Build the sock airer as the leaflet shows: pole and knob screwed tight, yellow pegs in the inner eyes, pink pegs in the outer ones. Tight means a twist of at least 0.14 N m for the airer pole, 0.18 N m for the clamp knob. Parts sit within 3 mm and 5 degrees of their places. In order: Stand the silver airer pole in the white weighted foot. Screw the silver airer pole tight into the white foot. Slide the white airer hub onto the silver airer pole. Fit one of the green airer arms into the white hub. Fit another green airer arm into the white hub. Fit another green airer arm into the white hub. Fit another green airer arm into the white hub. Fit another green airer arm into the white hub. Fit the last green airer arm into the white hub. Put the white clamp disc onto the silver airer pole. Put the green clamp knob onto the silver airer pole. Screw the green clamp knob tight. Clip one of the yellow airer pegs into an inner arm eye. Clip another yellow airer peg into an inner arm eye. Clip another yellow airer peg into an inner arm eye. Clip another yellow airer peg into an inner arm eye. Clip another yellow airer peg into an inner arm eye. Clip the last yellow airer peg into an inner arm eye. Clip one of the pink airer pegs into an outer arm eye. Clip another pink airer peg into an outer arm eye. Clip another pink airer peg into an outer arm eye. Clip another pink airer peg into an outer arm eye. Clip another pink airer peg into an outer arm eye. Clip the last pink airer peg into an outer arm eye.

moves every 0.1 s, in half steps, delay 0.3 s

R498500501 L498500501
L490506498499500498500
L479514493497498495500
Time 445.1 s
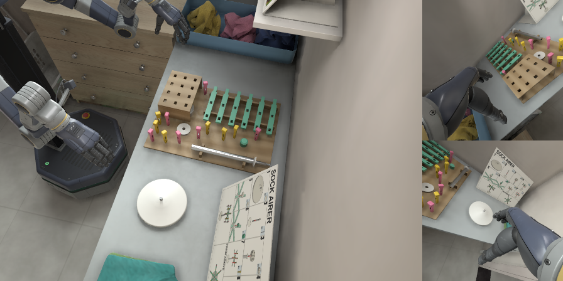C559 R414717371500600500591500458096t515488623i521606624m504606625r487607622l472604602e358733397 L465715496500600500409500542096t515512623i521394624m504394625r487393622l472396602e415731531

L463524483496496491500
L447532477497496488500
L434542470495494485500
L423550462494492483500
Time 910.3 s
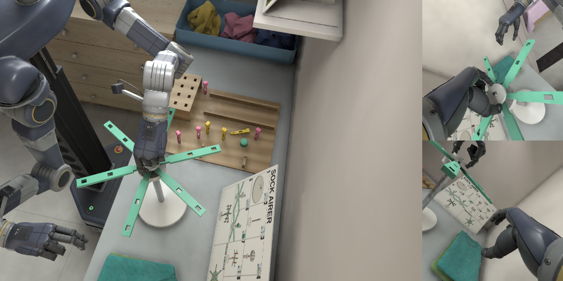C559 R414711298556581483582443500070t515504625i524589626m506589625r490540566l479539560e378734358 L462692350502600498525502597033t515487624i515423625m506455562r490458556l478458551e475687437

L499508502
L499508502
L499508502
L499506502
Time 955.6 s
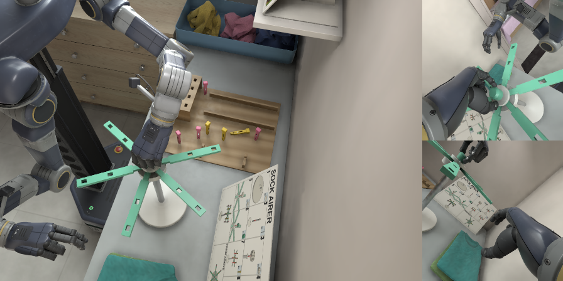C559 R414711298556581483582443500070t515504625i524589626m506589625r490540566l479539560e378734357 L462690349500600499554500584021t510479625i520430626m507455570r490459563l478460556e475681433

Lt499489498
Lt498489498i502511497
Lt497489498i504511497
Lt496488498i505511497
Lt495487498i505512497
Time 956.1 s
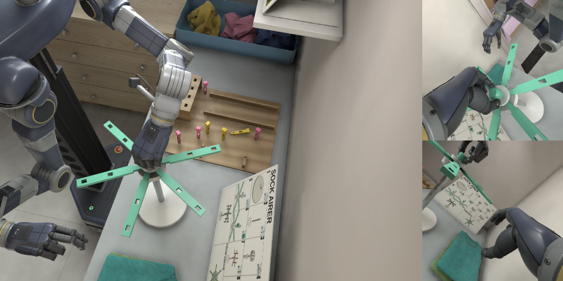C559 R414711298556581483582443500070t515504625i524589626m506589625r490540566l479539560e378734357 L462690349500600499554501584016t514475624i516434626m507455570r490459563l478460556e475681433

Lt496486498i504513497
Lt497486499i503514497
Lt499485499i502514497
Lt500486499
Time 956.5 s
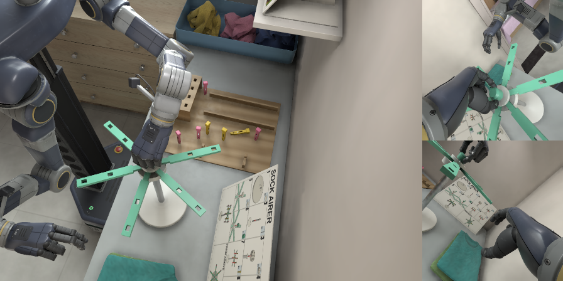C559 R414711298556581483582443500070t515504625i524589626m506589625r490540566l479539560e378734357 L462690349500600499554501584014t508474624i522435626m507455570r490459563l478460556e475681433

Lt496498500i503503500
Lt495501500i504500500
Lt496503500i503498500
Lt501505499i499495499
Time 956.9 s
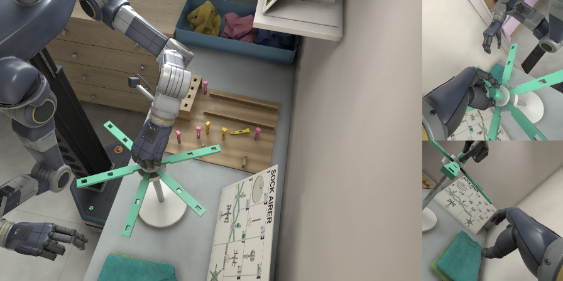C559 R414710298556581483582443500070t515504625i524589626m506589625r490540566l479539560e378734357 L462689349500600499554501584006t501469625i530439626m507455570r490459563l478460556e475681433

L499504502t509508500i492492500
Lt515509500i485492500
Lt515507500i485494500
Lt510500499i490501499
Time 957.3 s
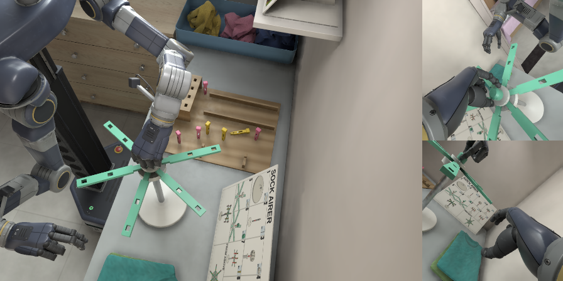C559 R414711298556581483582443500070t515504625i524589626m506589625r490540566l479539560e378734357 L462690349500600499554500584009t496471625i533438626m507455570r490459563l478460556e475681433

Lt505493499i497508499
Lt502488498i500513498
Lt499488498i501512498
Lt498489498i502511497
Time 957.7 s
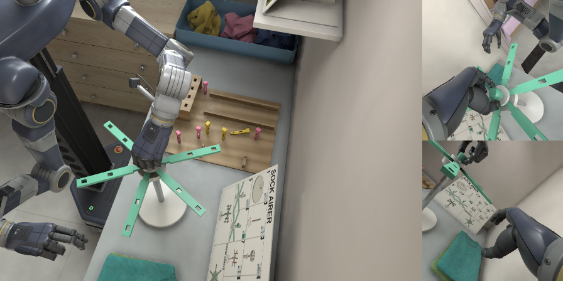C559 R414711298556581483582443500070t515504625i524589626m506589625r490540566l479539560e378734357 L462690349500600499554500584021t514479624i516430626m507455570r490459563l478460556e475681433

Lt497489498i503511497
Lt497488498i505511497
Lt496487498i505512497
Lt496486498i505512497
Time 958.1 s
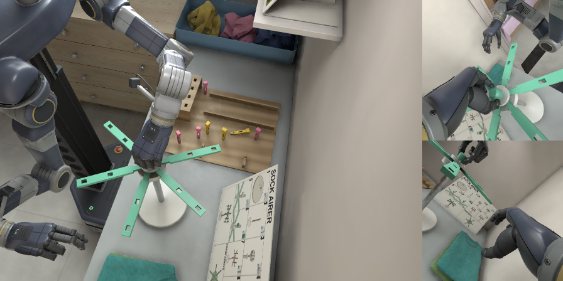C559 R414711298556581483582443500070t515504625i524589626m506589625r490540566l479539560e378734357 L462690349500600499554501584016t513476624i516434626m507455570r490459563l478460556e475681433

Lt497485498i504513497
Lt498485499i502514497
Lt500486499i500514497
Lt496497500i503504500
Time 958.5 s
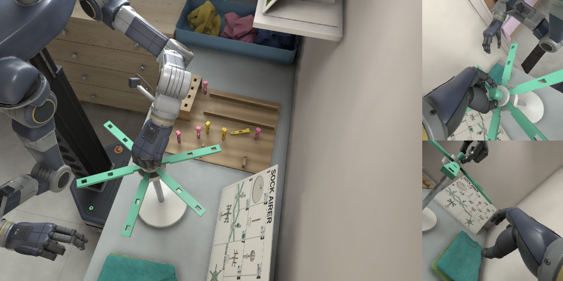C559 R414711298556581483582443500070t515504625i524589626m506589625r490540566l479539560e378734357 L462690349500600499554501584013t507473624i523435626m507455570r490459563l478460556e475681433

Lt496500500i504501500
Lt495502500i503499500
Lt499504500i501497500
Lt505507500i494493500
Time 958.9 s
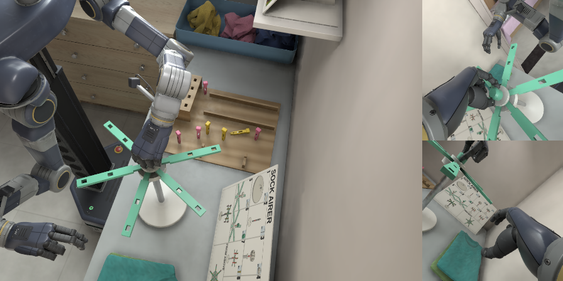C559 R414710298556581483582443500070t515504625i524589626m506589625r490540566l479539560e378734357 L462690349500600499554501584006t500468624i530440626m507455570r490459563l478460556e475681433

Lt513509500i487491500
Lt516508499i484493499
Lt513503499i489498499
Lt507496499i495505499
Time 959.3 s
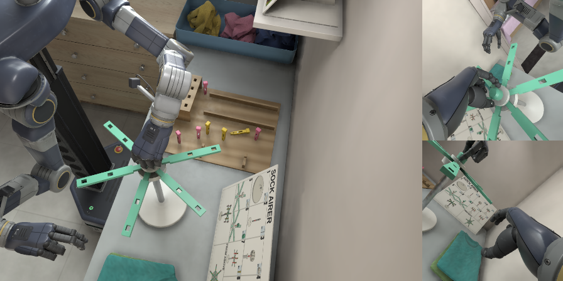C559 R414711298556581483582443500070t515504625i524589626m506589625r490540566l479539560e378734357 L462690349500600499554500584012t498472625i531436626m507455570r490459563l478460556e475681433

Lt503489499i499511499
Lt501487498i500513498
Lt498489498i501511498
Li503511497
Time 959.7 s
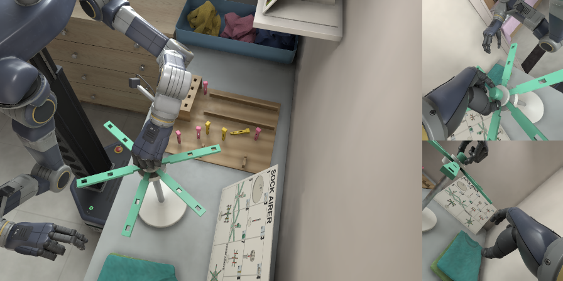C559 R414711298556581483582443500070t515504625i524589626m506589625r490540566l479539560e378734357 L462690349500600499554500584019t514478624i516431625m507455570r490459563l478460556e475681433

Lt497489498i505511497
Lt496488498i505512497
Lt495487498i505512497
Lt496486498i504513497
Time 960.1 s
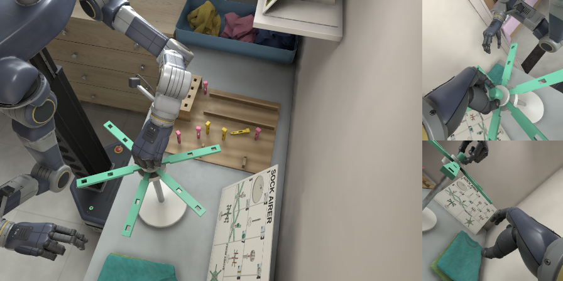C559 R414711298556581483582443500070t515504625i524589626m506589625r490540566l479539560e378734357 L462690349500600499554501584016t513475624i516434626m507455570r490459563l478460556e475681433

Lt497485499i503514497
Lt499485499i501514497
Li499513497
Lt497499500i504502500
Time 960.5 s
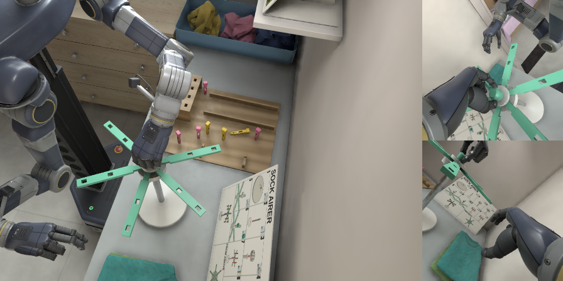C559 R414711298556581483582443500070t515504625i524589626m506589625r490540566l479539560e378734357 L462690349500600499554501584012t505473624i524436626m507455570r490459563l478460556e475681433

Lt496502500i505499500
Lt496503500i503498499
Lt502506500i497495499
Lt510509500i490492500
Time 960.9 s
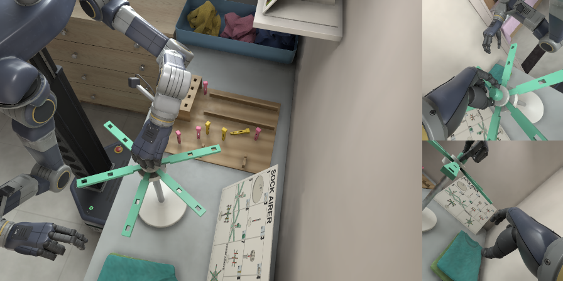C559 R414710298556581483582443500070t515504625i524589626m506589625r490540566l479539560e378734357 L462690349500600499554501584006t499468624i530440626m507455570r490459563l478460556e475681433

Lt516509500i485492500
Lt515505499i487496500
Lt509499499i492502499
Lt504492499i497509499
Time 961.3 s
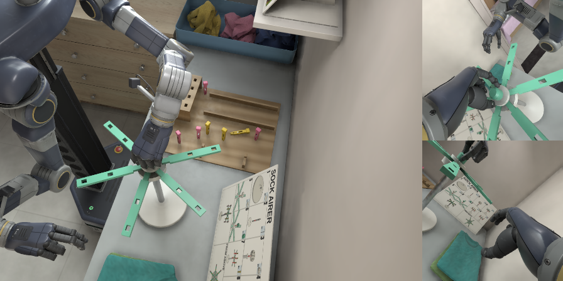C559 R414711298556581483582443500070t515504625i524589626m506589625r490540566l479539560e378734357 L462690349500600499554500584014t500474625i529434626m507455570r490459563l478460556e475681433

Lt501488498i500512498
Lt498489498i501512498
Li502511498
hold
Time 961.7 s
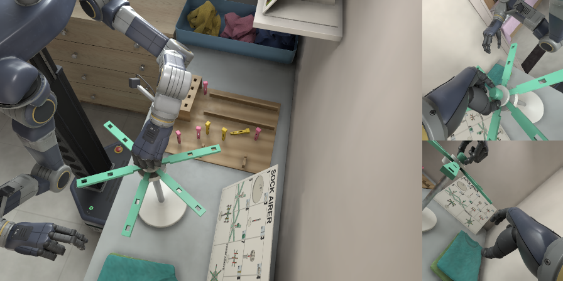C559 R414711298556581483582443500070t515504625i524589626m506589625r490540566l479539560e378734357 L462690349500600499554501584018t515477624i516433625m507455570r490459563l478460556e475681433

Lt499489498i503511497
Lt498489498
Li503511497
Lt498488498i503511497
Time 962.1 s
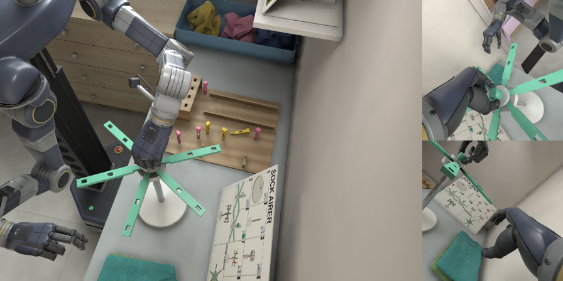C559 R414711298556581483582443500070t515504625i524589626m506589625r490540566l479539560e378734357 L462690349500600499554501584016t513476624i516434626m507455570r490459563l478460556e475681433

hold
Lt499488498
Lt499500500i501500500
Lt499503500i502497500
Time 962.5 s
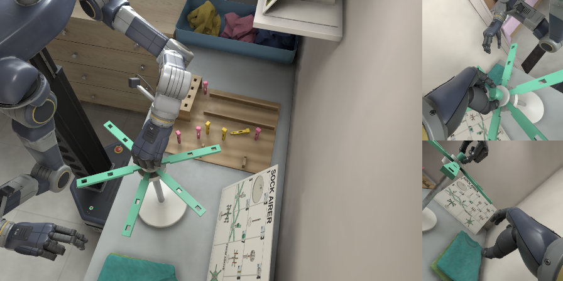C559 R414711298556581483582443500070t515504625i524589626m506589625r490540566l479539560e378734357 L462690349500600499554501584015t510475624i519435626m507455570r490459563l478460556e475681433

Lt499504500i502496500
Lt500504500i500497499
Lt503503500i497498500
Lt506502500i494498500
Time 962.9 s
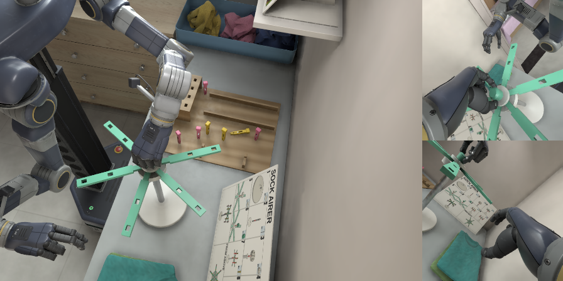C559 R414711298556581483582443500070t515504625i524589626m506589625r490540566l479539560e378734357 L462690349500600499554501584016t508476624i522433626m507455570r490459563l478460556e475681433

Lt507501500i494499500
Lt505498500i496502500
Lt503493499i499507499
Lt501488498i500512498
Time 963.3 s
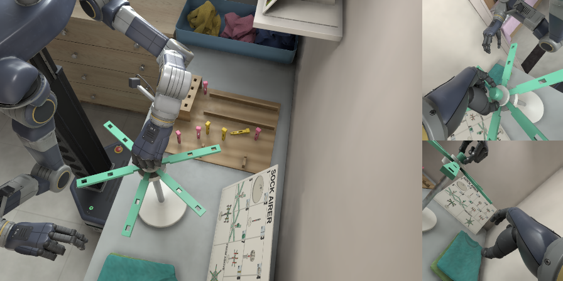C559 R414711298556581483582443500070t515504625i524589626m506589625r490540566l479539560e378734357 L462690349500600499554500584022t510479624i519430626m507455570r490459563l478460556e475681433

Lt501488498i501512498
Lt498489498
hold
Li502510497
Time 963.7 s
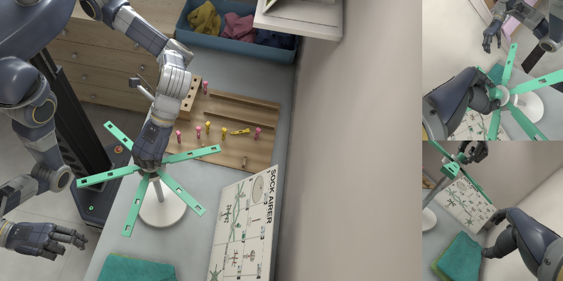C559 R414711298556581483582443500070t515504625i524589626m506589625r490540566l479539560e378734357 L462690349500600499554500584017t515476624i515434625m507455570r490459563l478460556e475681433

hold
Lt499490498
hold
hold
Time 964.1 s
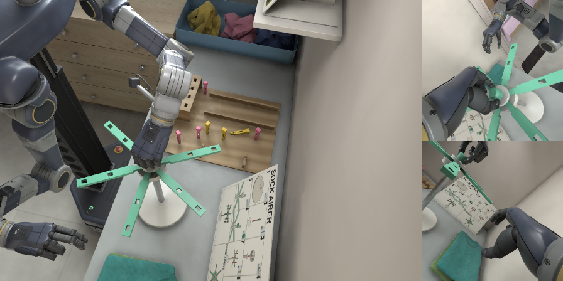C559 R414710298556581483582443500070t515504625i524589626m506589625r490540566l479539560e378734357 L462690349500600499554501584016t514475624i516434626m507455570r490459563l478460556e475681433

Li502510498
hold
Lt501493499i501506499
Lt500501500i500499499
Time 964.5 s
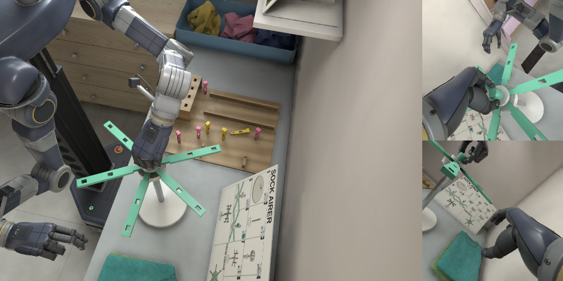C559 R414710298556581483582443500070t515504625i524589626m506589625r490540566l479539560e378734357 L462690349500600499554501584016t513475624i516434625m507455570r490459563l478460556e475681433

Lt500505500i500495500
hold
Lt501503500i499497500
hold
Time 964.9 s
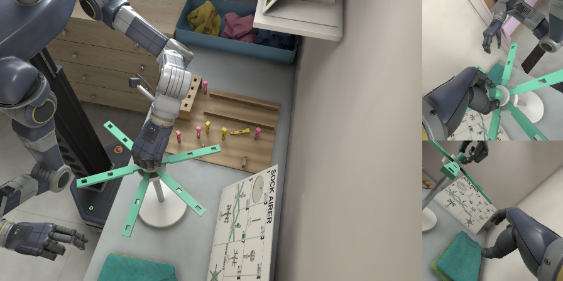C559 R414711298556581483582443500070t515504625i524589626m506589625r490540566l479539560e378734357 L462690349500600499554501584017t513476624i517433626m507455570r490459563l478460556e475681433

Lt502500500i498500500
Lt499500500i501500500
Lt500499500i499499500m500501502r500500501l500500501
Lt501499501m499501504r500500502l501501503
Lt502499500r500500502
Lt501495500i499505500r500501502l500501502
Lt500494500m500500501l500500501
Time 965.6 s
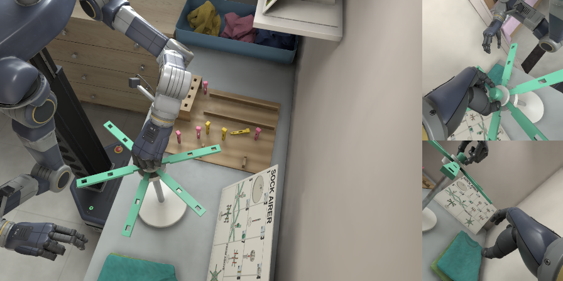C559 R414711298556581483582443500070t515504625i524589626m506589625r490540566l479539560e378734357 L462690349500600499554501584023t514480624i516429626m507456571r490459563l478460556e475681433

Li500506500
Lt500501500i501506500
Lt501497499i501504499
Lt501491498i501508498m500500498r500499498l500500498
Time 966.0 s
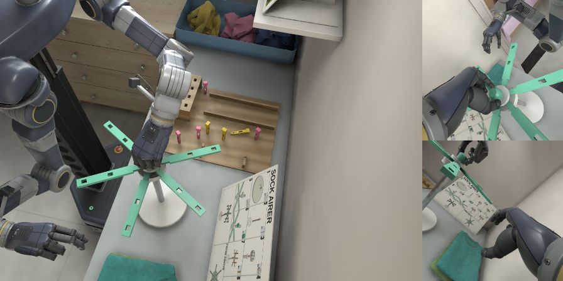C559 R414711298556581483582443500070t515504625i524589626m506589625r490540566l479539560e378734357 L462690349500600499554500584017t515476625i515432626m506457574r490460566l479461559e475681433

Lt501489498i501508498m500500497r500500497
Lt501489498i501509498m500500497r500500497l501500497
Lm500500497r500500497
Lm500500497r500500497l501499498
Lm500500497r500500497l500500498
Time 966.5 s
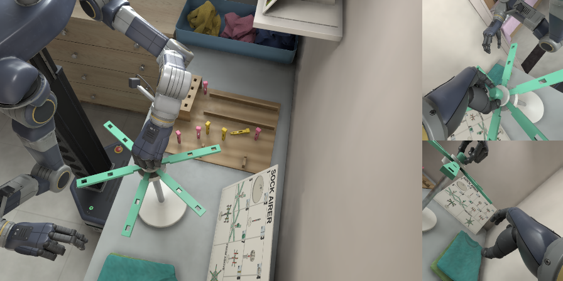C559 R414711298556581483582443500070t515504625i524589626m506589625r490540566l479539560e378734357 L462690349500600499554500584015t515476624i515434626m506457573r490460564l479461558e475681433

hold
Lm500500497r500499497l500500498
hold
Lm500500497r500499497l500499498
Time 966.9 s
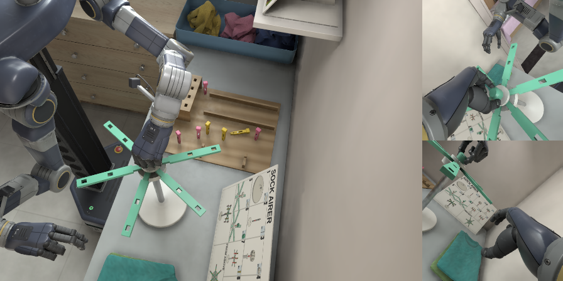C559 R414711298556581483582443500070t515504625i524589626m506589625r490540566l479539560e378734357 L462690349500600499554501584015t515475624i515434626m506456568r490460560l479461554e475681433

hold
Lm500499498r500499498l500499499
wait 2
Lm500499499r500498499l500499499
hold
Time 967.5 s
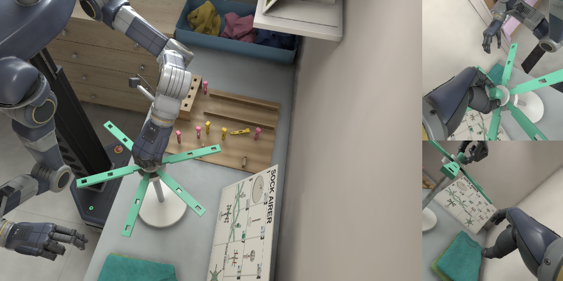C559 R414711298556581483582443500070t515504625i524589626m506589625r490540566l479539560e378734357 L462690349500600499554501584016t515475624i515434626m506456564r490458556l479459552e475681433

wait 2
Lt500496499i500504499m500500501r500501501l500500501
Lt500504500i500496500m500500502r500501502l500501502
Lt500505500i500495500m500500503r500501503
Lt501504500m500500503l501501502
Li499498500r500500502
Lt502500500m500500502l501500502
Lt501499500i499502500r500500501
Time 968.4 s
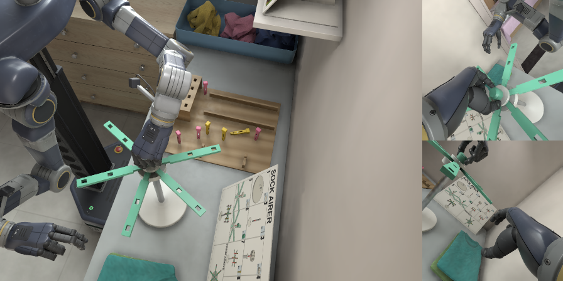C559 R414711298556581483582443500070t515504625i524589626m506589625r490540566l479539560e378734357 L462690349500600499554501584022t515479624i515430626m506455565r490458558l478459553e475681433

Lt501495500i500505500m500500502r500500501
Lt500490499i501511499
Lt500487498i502513498r500500501l500500501
Lt498489498i502511498
Lt497489498m500500501
Lt496489498i504511497
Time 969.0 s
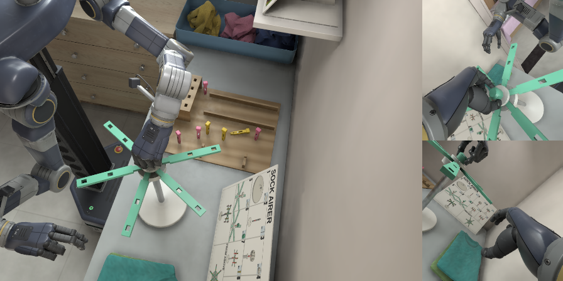C559 R414711298556581483582443500070t515504625i524589626m506589625r490540566l479539560e378734357 L462690349500600499554500584018t517476624i515433626m507455568r490458560l479459555e475681433

Lt495488498i505511497
Lt494487498i506512497
Lt494486498i505513497
Lt495485498i504514497
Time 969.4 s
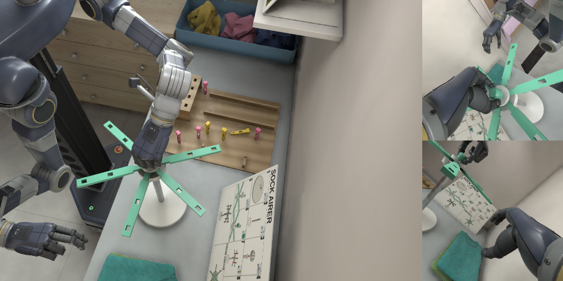C559 R414710298556581483582443500070t515504625i524589626m506589625r490540566l479539560e378734357 L462690349500600499554501584016t515475625i516434626m507455569r490458561l479459556e475681433

Lt497485499i502514497r500501501
Lt500485499i500514497
Lt496498500i503503500
Lt496501500i504499500
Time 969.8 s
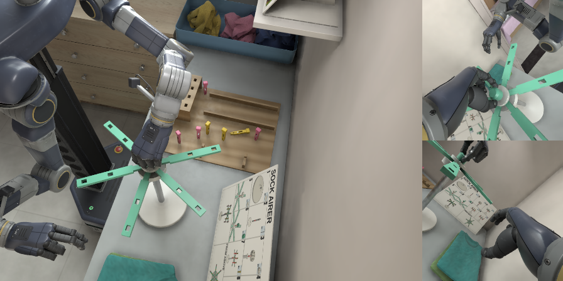C559 R414710298556581483582443500070t515504625i524589626m506589625r490540566l479539560e378734357 L462690349500600499554501584012t505472625i526436626m507455570r490458561l479459556e475681433

Lt496503500
Lt501505499i498495499
Lt510508500i491492500
Lt517509500i484491500
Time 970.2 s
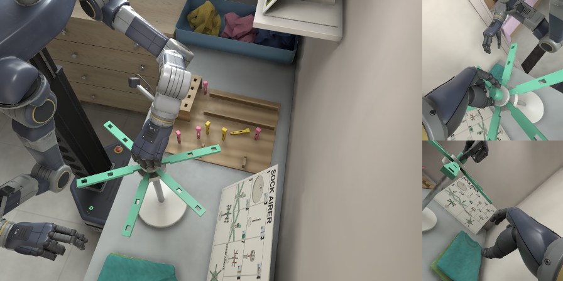C559 R414710298556581483582443500070t515504625i524589626m506589625r490540566l479539560e378734357 L462690349500600499554501584007t498469625i532439626m507455570r490459562l479459556e475681433

Lt517507500i484494500
Lt511500499i491501499
Lt504493499i497508499
Lt501488498i501513498
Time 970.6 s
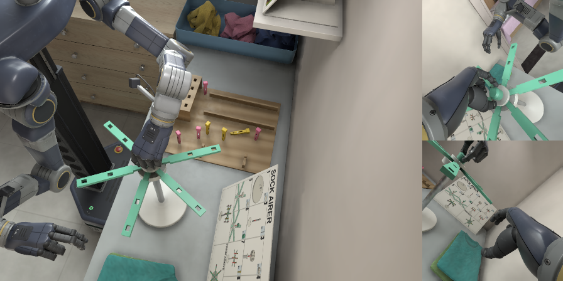C559 R414711298556581483582443500070t515504625i524589626m506589625r490540566l479539560e378734357 L462690349500600499554500584018t506476625i524431626m507455570r490459562l479459556e475681433

Lt498489498i501512498
hold
Lt497489498i503511497
Lt496489498i505511497
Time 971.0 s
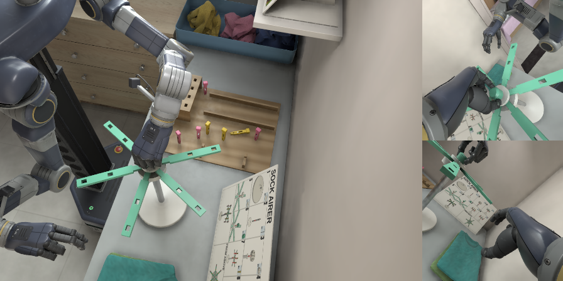C559 R414711298556581483582443500070t515504625i524589626m506589625r490540566l479539560e378734357 L462690349500600499554500584017t516476624i515433626m507455569r490459562l479459556e475681433

Lt494488498i506511497
Lt494486498i506512497
Lt495485498i505513497
Lt497485498i503514497
